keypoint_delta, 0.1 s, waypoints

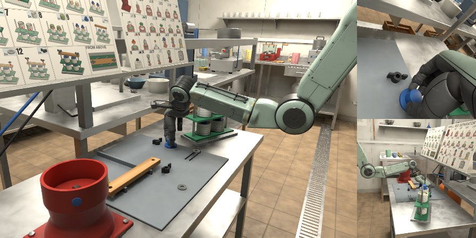R -16 403 959, -1 100 0, -15 0 99, 22, tips 19 35 148, 31 75 150, 8 76 150, -13 48 76. Base. Camera 442, 1 31 95, 100 -4 0

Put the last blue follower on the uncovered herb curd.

R527458495497500515502500486t501509498i499495499m500497499r500501494 B500500500
